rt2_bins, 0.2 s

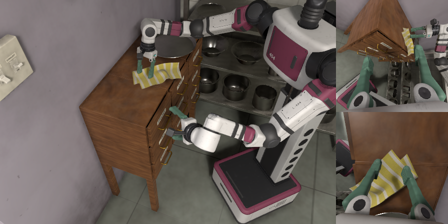R 540 -387 963, 22 14 -96, 54 -84 0, 51. L 549 -4 1007, 15 -87 -47, -11 -49 86, 100. Camera 813 620 1818, -24 -63 -74, -92 38 -3

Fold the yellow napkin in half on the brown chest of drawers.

0 150 128 126 133 121 101 113 128 128 128 128 128 128 0
